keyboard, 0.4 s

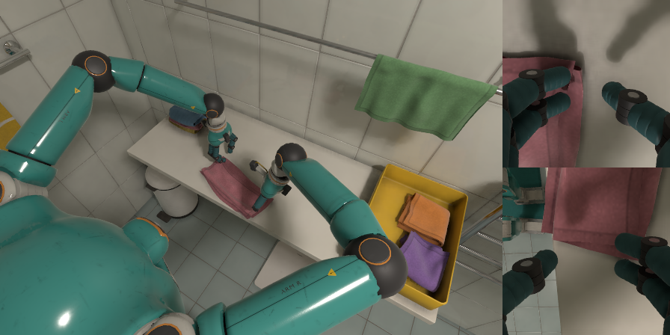R 15 739 444, -28 96 10, 54 7 84, 44, tips 0 -31 146, 12 30 147, -12 30 147. L -109 773 657, 7 99 7, 70 -10 70, 24, tips 0 21 145, 12 -20 146, -12 -20 146. Base. Camera 1667, -2 79 61, 100 2 0

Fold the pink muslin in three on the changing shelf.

R> x1 L> r15 w1
